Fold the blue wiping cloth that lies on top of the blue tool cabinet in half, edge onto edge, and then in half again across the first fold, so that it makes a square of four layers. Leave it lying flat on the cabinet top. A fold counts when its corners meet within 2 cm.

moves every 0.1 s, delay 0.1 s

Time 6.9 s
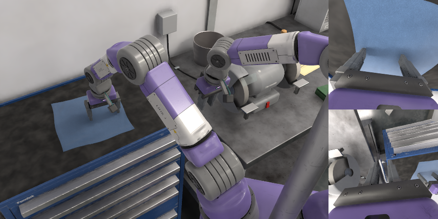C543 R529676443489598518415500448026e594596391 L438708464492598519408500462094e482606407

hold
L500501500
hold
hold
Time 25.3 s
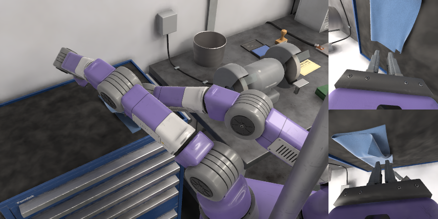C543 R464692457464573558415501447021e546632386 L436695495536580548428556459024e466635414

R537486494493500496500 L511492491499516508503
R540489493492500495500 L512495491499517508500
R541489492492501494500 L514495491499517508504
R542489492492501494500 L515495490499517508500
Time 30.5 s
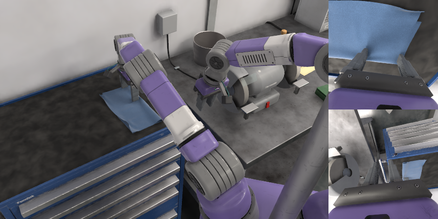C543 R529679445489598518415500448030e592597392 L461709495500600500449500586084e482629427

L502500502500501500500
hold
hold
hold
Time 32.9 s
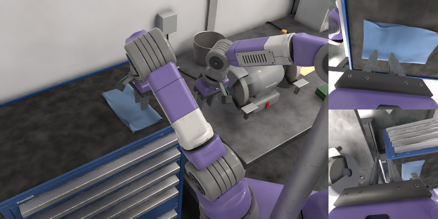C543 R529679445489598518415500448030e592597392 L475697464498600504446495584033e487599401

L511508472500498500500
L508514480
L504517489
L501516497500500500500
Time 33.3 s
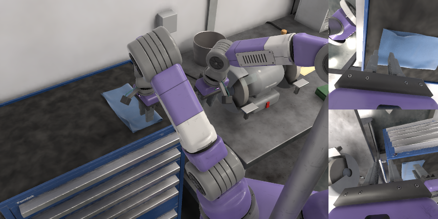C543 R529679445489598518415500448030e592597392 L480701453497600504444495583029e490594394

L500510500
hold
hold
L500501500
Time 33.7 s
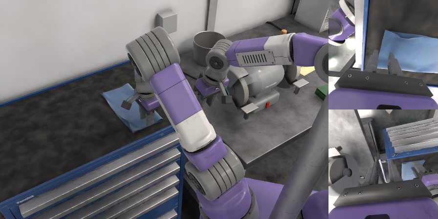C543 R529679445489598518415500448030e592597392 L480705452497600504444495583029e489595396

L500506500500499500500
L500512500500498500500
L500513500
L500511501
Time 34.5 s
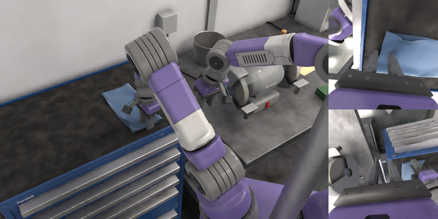C543 R529679445489598518415500448030e592597392 L479710452497600504443495582029e488597398

hold
L500502500
hold
L500502500500500500493
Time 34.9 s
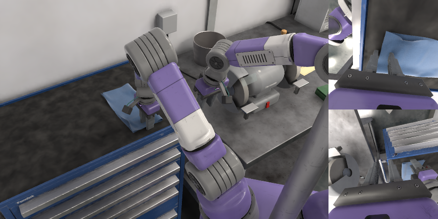C543 R529679445489598518415500448030e592597392 L479710452497600504443495582029e488597399

hold
hold
hold
L500502499500500500490
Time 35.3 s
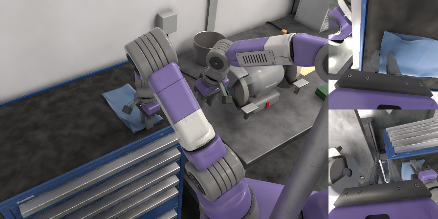C543 R529679445489598518415500448030e592597392 L479710453497600505443494582022e488597399

L500502499500500500490
hold
L500503500
L500503500499500499494
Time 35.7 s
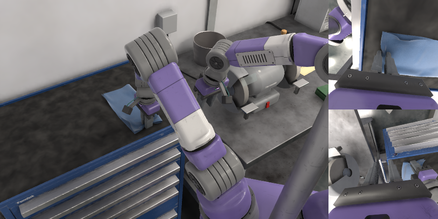C543 R529679445489598518415500448030e592597392 L479710453497600505443494582013e488597398

L500503499
hold
hold
hold
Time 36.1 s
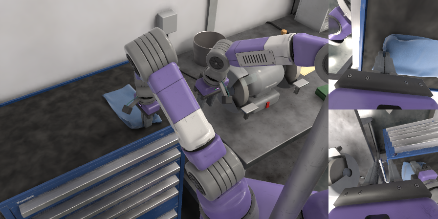C543 R529679445489598518415500448030e592597392 L479710453497600505443494582006e488597399

hold
hold
hold
hold
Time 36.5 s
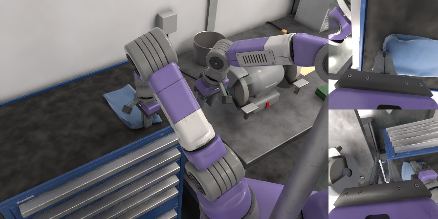C543 R529679445489598518415500448030e592597392 L479710453497600505443494582006e488597399

hold
hold
hold
hold
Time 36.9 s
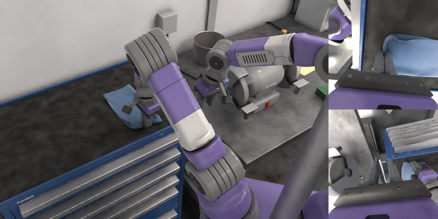C543 R529679445489598518415500448030e592597392 L479710453497600505443494582006e488597399

hold
hold
hold
hold
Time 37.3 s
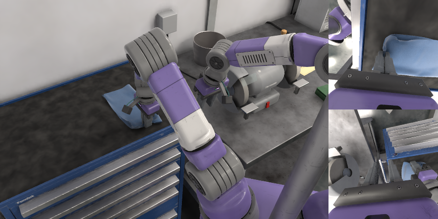C543 R529679445489598518415500448030e592597392 L479710453497600505443494582006e488597399

hold
L500504499
hold
hold
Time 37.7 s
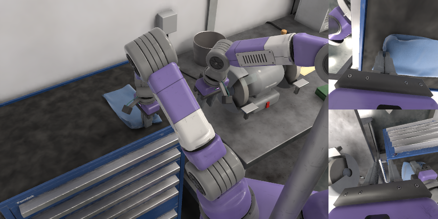C543 R529679445489598518415500448030e592597392 L479710453497600505443494582006e488597399

L500503499
hold
hold
hold
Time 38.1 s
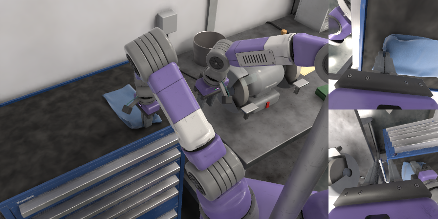C543 R529679445489598518415500448030e592597392 L479710453497600505443495582006e488597399

hold
L500504499
hold
hold
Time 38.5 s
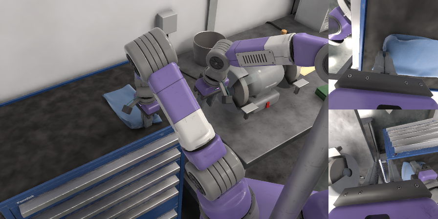C543 R529679445489598518415500448030e592597392 L479710453497600505443494582006e488597399

L500503499
hold
hold
hold
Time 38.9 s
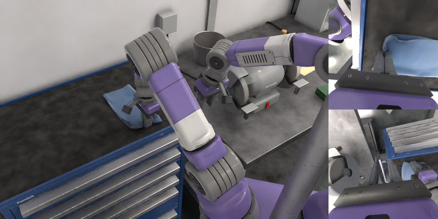C543 R529679445489598518415500448030e592597392 L479710453497600505443495582006e488597399

hold
hold
hold
L500504499
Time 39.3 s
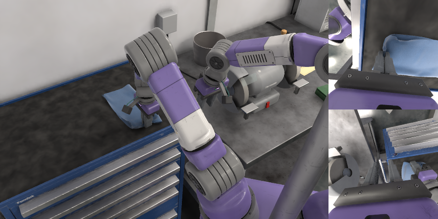C543 R529679445489598518415500448030e592597392 L479710453497600505443495582006e488597399

hold
hold
L500503499
hold
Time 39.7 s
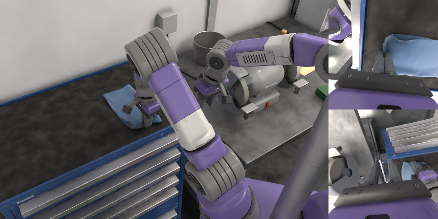C543 R529679445489598518415500448030e592597392 L479710453497600505443494582006e488597399

hold
hold
hold
hold
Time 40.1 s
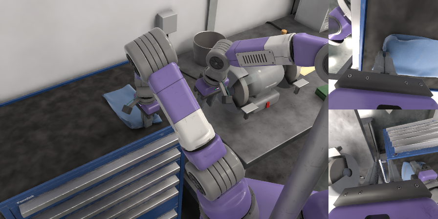C543 R529679445489598518415500448030e592597392 L479710453497600505443495582006e488597399

hold
hold
hold
hold
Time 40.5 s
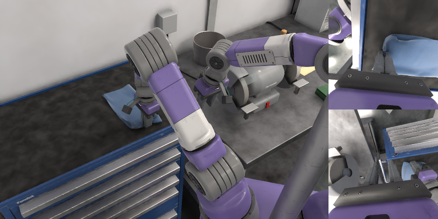C543 R529679445489598518415500448030e592597392 L479710453497600505443495582006e488597399

hold
hold
hold
hold
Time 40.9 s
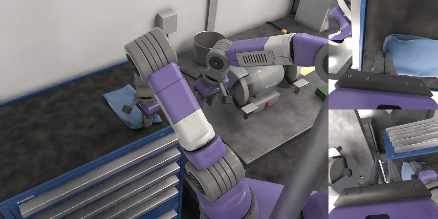C543 R529679445489598518415500448030e592597392 L479710453497600505443495582006e488597399

L501504498
hold
L500503499
L500503499
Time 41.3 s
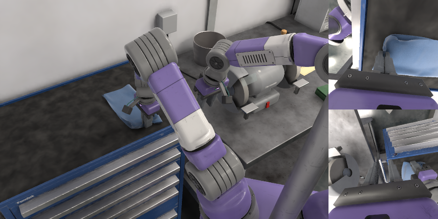C543 R529679445489598518415500448030e592597392 L479710453497600505443494582006e488597399

hold
hold
hold
hold
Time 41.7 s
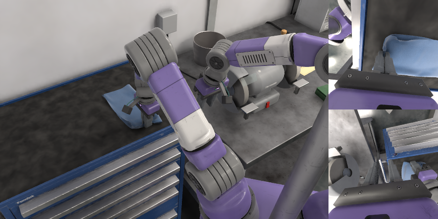C543 R529679445489598518415500448030e592597392 L479710453497600505443494582006e488597399

hold
hold
hold
hold
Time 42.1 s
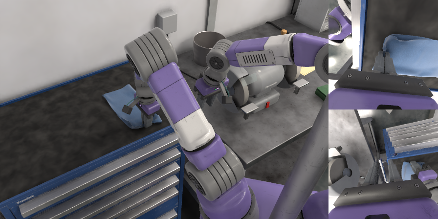C543 R529679445489598518415500448030e592597392 L479710453497600505443494582006e488597399

hold
hold
hold
hold
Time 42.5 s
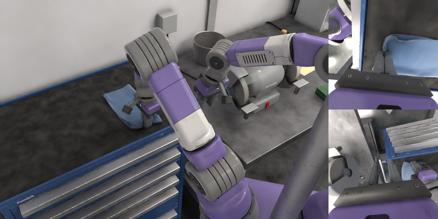C543 R529679445489598518415500448030e592597392 L479710453497600505443494582006e488597399

hold
hold
hold
hold
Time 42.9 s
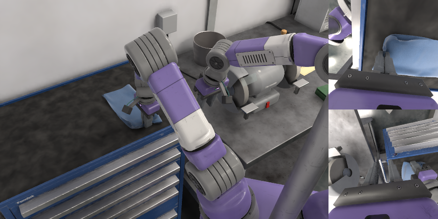C543 R529679445489598518415500448030e592597392 L479710453497600505443494582006e488597399

hold
hold
hold
hold
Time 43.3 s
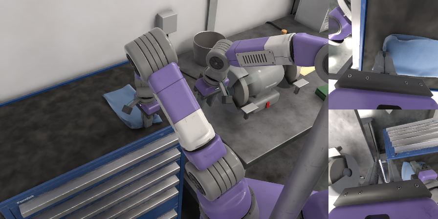C543 R529679445489598518415500448030e592597392 L479710453497600505443494582006e488597399

L499493501502500502500
L497482504505501504500
L494475509508501506495
L491475512509501507500
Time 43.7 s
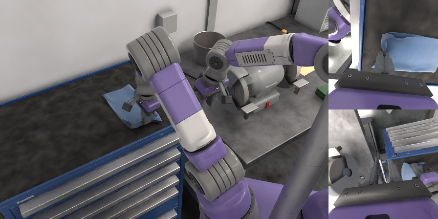C543 R529679445489598518415500448030e592597392 L479705454493599510444488582004e489595396

L489477515511501509500
L487480519513500509500
L484482524512500508500
L481484528509500506500
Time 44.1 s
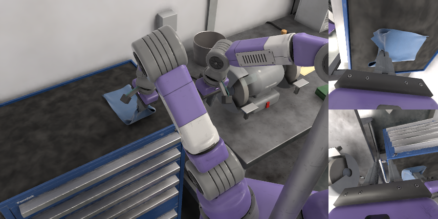C543 R529679445489598518415500448030e592597392 L474696461482595526447468579002e493591390

L478489532506500504500
L477494534503500502500
L476500534498500499500
L477506532493500495500
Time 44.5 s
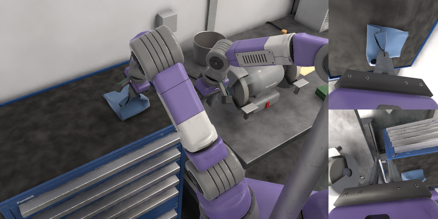C543 R529679445489598518415500448030e592597392 L465691475477592533449460576002e491593395

L480512530489500492500
L482515527488500492500
L485516521488500492500
L489515516489500493500
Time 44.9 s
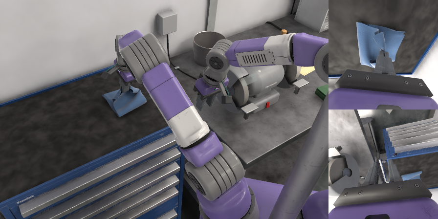C543 R529679445489598518415500448030e592597392 L456697487488598517445479581002e484607410

L491513512491500494500
L494511510492500494500
L495509508493500495500
L496508506495500497500
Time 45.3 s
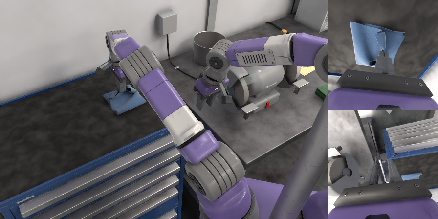C543 R529679445489598518415500448030e592597392 L453702492498600503444496583002e480623422

L498505503497500498500
hold
hold
hold
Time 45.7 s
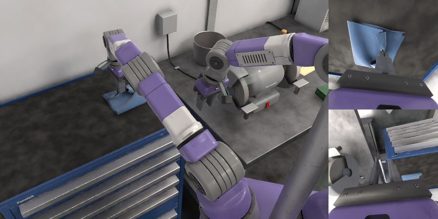C543 R529679445489598518415500448030e592597392 L452704493500600499444501583002e480631426

L496499504
L492499509
L491500511
L492500510500500500530
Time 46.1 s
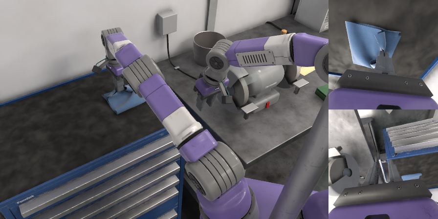C543 R529679445489598518415500448030e592597392 L450703496500600499444501583002e481634428

hold
hold
hold
hold
